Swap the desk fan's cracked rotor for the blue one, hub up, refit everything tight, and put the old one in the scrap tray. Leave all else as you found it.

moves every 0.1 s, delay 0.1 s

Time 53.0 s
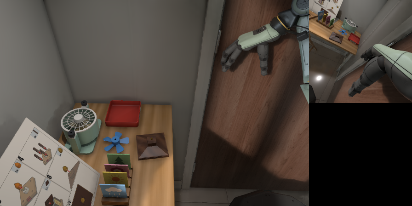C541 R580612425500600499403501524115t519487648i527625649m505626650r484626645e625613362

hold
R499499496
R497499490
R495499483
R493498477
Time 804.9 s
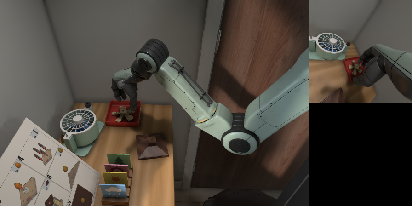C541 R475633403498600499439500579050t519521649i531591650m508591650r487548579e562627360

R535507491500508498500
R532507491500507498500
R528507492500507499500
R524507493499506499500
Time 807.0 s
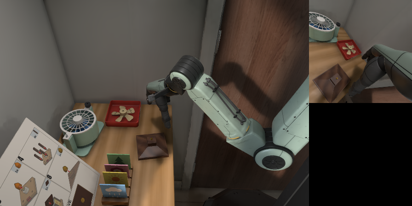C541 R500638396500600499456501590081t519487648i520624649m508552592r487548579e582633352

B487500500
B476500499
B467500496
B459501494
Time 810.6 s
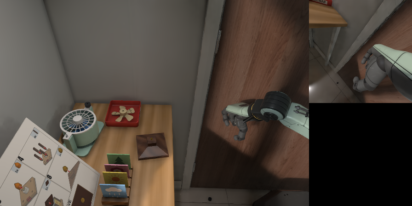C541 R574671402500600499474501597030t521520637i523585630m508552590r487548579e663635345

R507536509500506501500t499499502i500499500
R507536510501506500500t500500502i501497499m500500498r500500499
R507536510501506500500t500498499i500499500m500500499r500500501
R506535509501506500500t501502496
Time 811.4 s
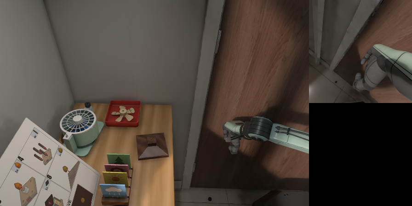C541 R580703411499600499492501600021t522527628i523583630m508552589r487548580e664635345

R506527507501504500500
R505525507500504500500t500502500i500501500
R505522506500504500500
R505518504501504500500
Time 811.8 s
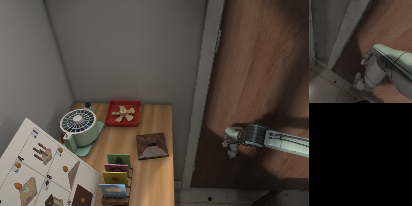C541 R583716414499600499499501600019t522528629i523582630m508552590r487548579e661634347

R504515503501503501500
R503511503500502500500
R502506502500501500500
hold
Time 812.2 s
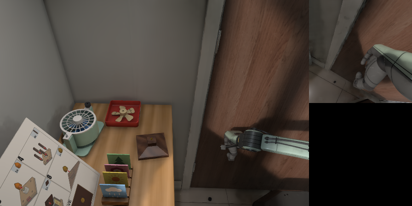C541 R584723416499600499504501600018t522530629i523582630m508552590r487548579e658634348

hold
hold
hold
R500503500
R500507500e500507500
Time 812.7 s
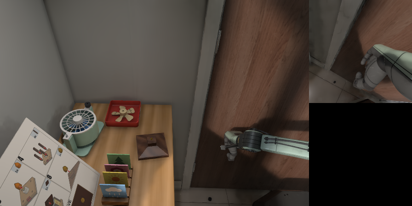C541 R584723416499600500504500600018t522530628i523582630m508552590r487548579e658634348

R499509500e500512500
R500512500e501514500
R500515500e500516500
R500518500e500519500
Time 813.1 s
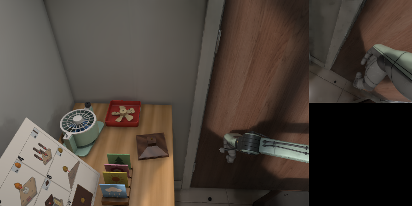C541 R584728416499600500504500600018t522530628i523582630m508552590r487548579e658638348

R500521500e500520500
R500524500e499520501
R500525500e498520501
R500523500e499520501
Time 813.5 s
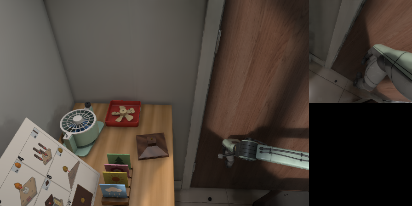C541 R584738416499600500504500600018t522530628i523582630m508552590r487548579e658647348

R500520500e500520500
R500518500e500520500
R500519500e500520500
R500520500e500520500
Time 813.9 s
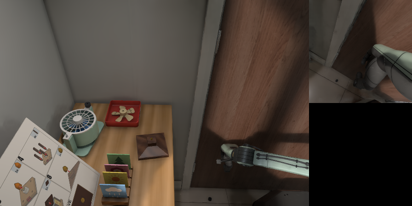C541 R584747416499600500504500600018t522530628i523582630m508552590r487548579e658656348

R500520500e500520500
R500519500e500520500
R500520500e500520500
R500520500e500520500
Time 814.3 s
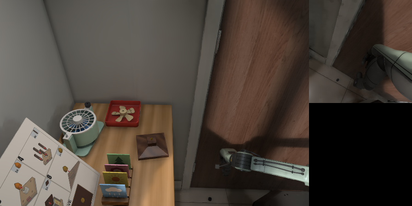C541 R584756416499600500504500600018t522530628i523582630m508552590r487548579e658665348

R500519500e500520500
R500520500e500520500
R500520499e500520500
R500519500e500520500
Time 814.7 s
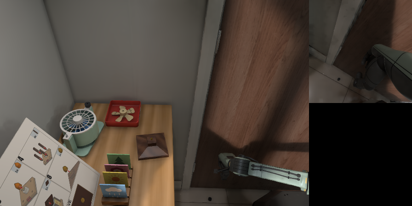C541 R584766416499600500504501600018t522530628i523582630m508552590r487548579e657674348

R500519500e500520500
R500519500e500520500
R500519500e500520500
R500521500e499520500
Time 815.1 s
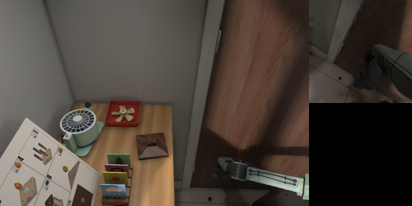C541 R584774416499600500504500600018t522530628i523582630m508552590r487548579e658683348

R500521500e500520500
R500519500e500520500
R500518500e500520500
R500519500e500520500
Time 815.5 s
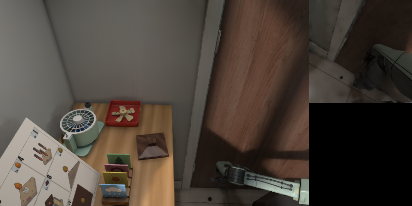C541 R584783416499600500504500600018t522530628i523582630m508552590r487548579e657692348

R500520500e500520500
R500520500e500520500
R500520500e500520500
R500520500e500520500
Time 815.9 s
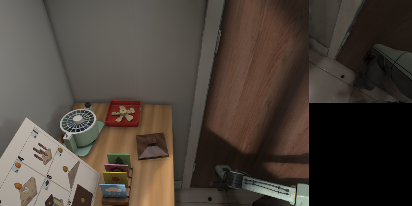C541 R584792416499600500504500600018t522530628i523582630m508552590r487548579e658701348

R500520500e500520500
R500520500e500520500
R500520500e500520500
R500519500e500520500
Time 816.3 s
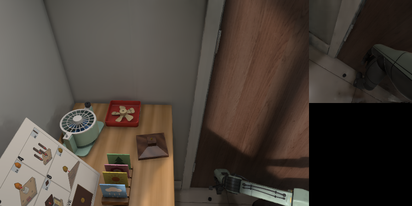C541 R584801416499600500504500600018t522530628i523582630m508552590r487548579e658709348

R500519500e500520500
R500520500e500520500
R500520500e500520500
R500520500e500520500
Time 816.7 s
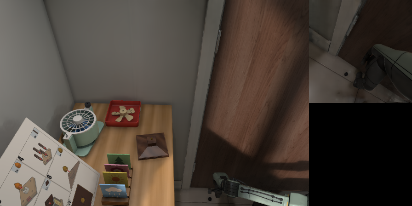C541 R584810416499600500504500600018t522530628i523582630m508552590r487548579e658718348

R500519500e500520500
R500519500e500520500
R500517500e501520499
R500514500e502520499
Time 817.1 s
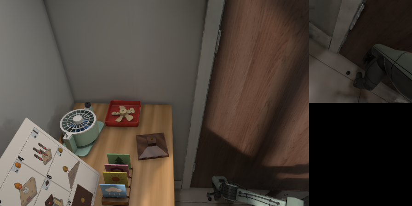C541 R584819416499600500504500600018t522530628i523582630m508552590r487548579e658727348

R500511500e502515499
R500507500e500509500
R500505500e500504500
hold
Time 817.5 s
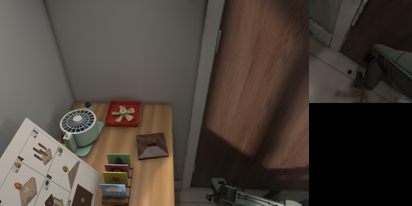C541 R584823416499600500504500600018t522530628i523582630m508552590r487548579e658734348

hold
R500500500
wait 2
R500501500
R500505500e500505500
R500508500e500508500
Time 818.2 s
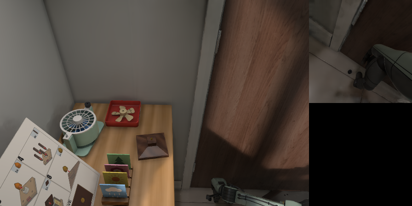C541 R584823416499600500504500600018t522530628i523582630m508552590r487548579e658734348

R500506500e500507500
R500502500
hold
hold
hold
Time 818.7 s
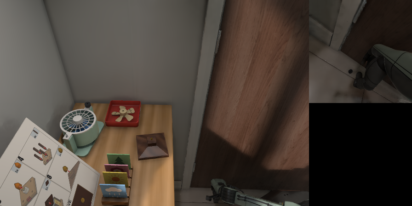C541 R584825416499600500504500600018t522530628i523582630m508552590r487548579e658737348

R500502501500498500500
R501505502500495500500
R501508502500493500500
R501510502500492500500
R501511503500490500500
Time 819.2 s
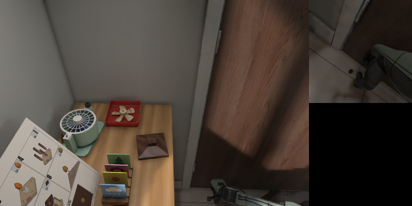C541 R585827417499600499498501600018t522530628i523582630m508552590r487548579e659737348

R501512503500488500500
R501513503500488500500
R501514503500488501500
R501514504501487501500
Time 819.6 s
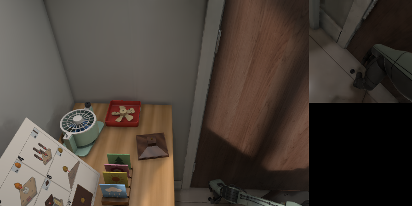C541 R585833418500600499481501598018t522530628i523582630m508552590r487548579e659737348

R501515505501487500500
R501515505500488500500
R500515505500489501500
R500515504500490501500
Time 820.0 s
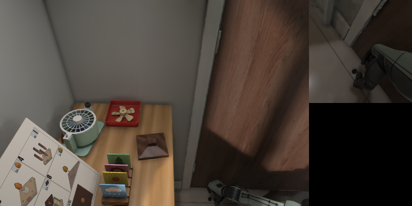C541 R586840420500600499462501592018t522530628i523582630m508552590r487548579e658737350

R500514503500491500500
R500513504500492500500
R500512504500494501500
R501511503
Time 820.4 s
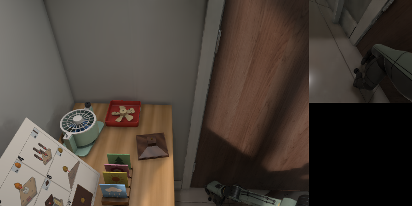C541 R586846422500600499449501586018t522530628i523582630m508552590r487548579e655736353

R501509503
R500508502
R500506501
hold
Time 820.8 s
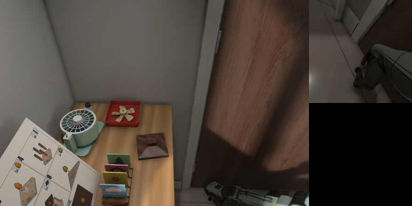C541 R586851423499600499447500585018t522530628i523582630m508552590r487548579e651735358

R501501499
hold
hold
hold
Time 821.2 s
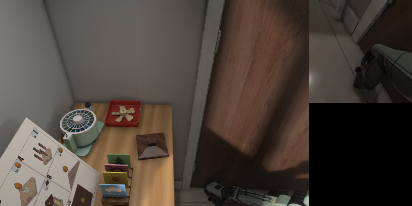C541 R586851423499600499447500585018t522530628i523582630m508552590r487548579e651735358

R501501501
R501503501
R501505502
R501505502
R501505501
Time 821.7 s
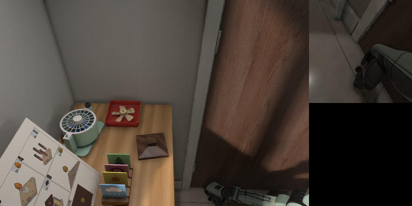C541 R586853424499600499447500585018t522530628i523582630m508552590r487548579e650735359

R500504501
R500504501
R500504501
hold
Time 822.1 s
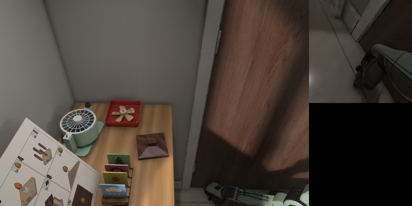C541 R587855424499600499447500585018t522530628i523582630m508552590r487548579e648734361

R500501500
R500502500
R500502500
hold
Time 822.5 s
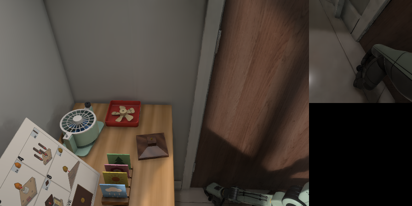C541 R586856424499600499447500585018t522530628i523582630m508552590r487548579e647734362

R500501500
hold
R500501500
R500502500
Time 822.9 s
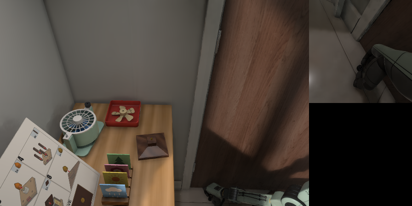C541 R586856424499600499447500585018t522530628i523582630m508552590r487548579e646734363

hold
hold
R500501500
hold
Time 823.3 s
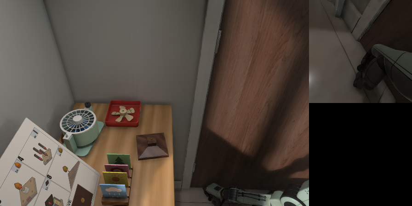C541 R586857424499600499447500585018t522530628i523582630m508552590r487548579e645733364

hold
hold
R499501499
hold
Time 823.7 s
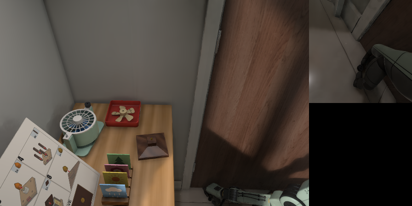C541 R586857424499600499447500585018t522530628i523582630m508552590r487548579e645733364

Ri500501501
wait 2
Rt500501500i500499501
Rt500505500i500496501
hold
Ri501495500
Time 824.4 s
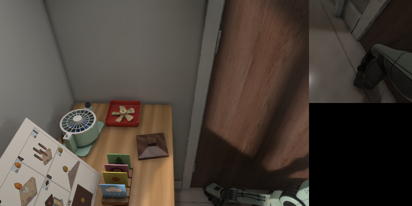C541 R586857424498600499447500585014t522533629i523580631m508552590r487548579e645733364

Rt500502500i501495500
Ri501495500
Rt500502500i500495500
Rt500501500i499500500
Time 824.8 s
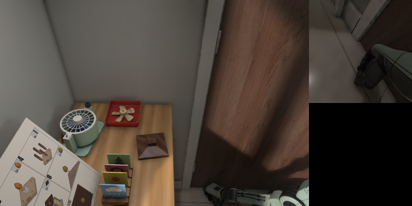C541 R586857424499600499447500585009t522536629i524575630m508552590r487548579e645733364

Rt500500499i500499499m500500499
Rt500502499i500497499m500500496r500500497
Rr500500496
Rm500500496
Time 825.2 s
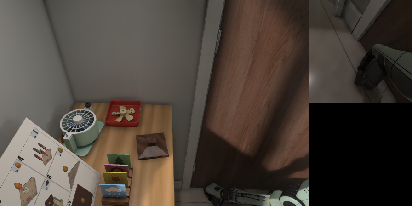C541 R586857424499600499447500585008t522536628i524574630m508553587r487548578e645733364

R500501500t500503499i500497499m500500496r500500497
Rm500500496r500500497
Rm500500496r500500497
Rt501503499m500500496r500501497
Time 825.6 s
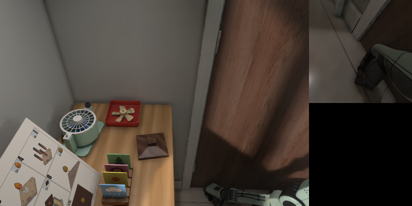C541 R586857424499600499447500585007t522537628i524574630m508553582r487548573e644733365

Rr500501497
hold
Rm500501499r500501498
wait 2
R500499500
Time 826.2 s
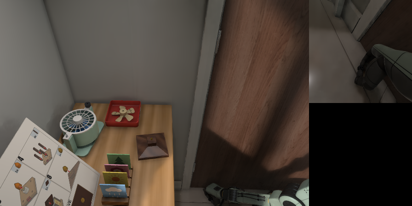C541 R586857424499600499447500585007t522537628i524574630m508553578r487550569e644733365

R501497499
R501495500
R500493501
R499493501
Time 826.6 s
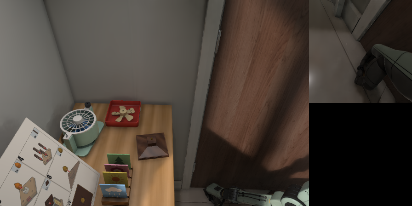C541 R586856424499600499447501585008t522537628i524574630m508554578r487550569e646734363

R500495499
hold
hold
R500500500
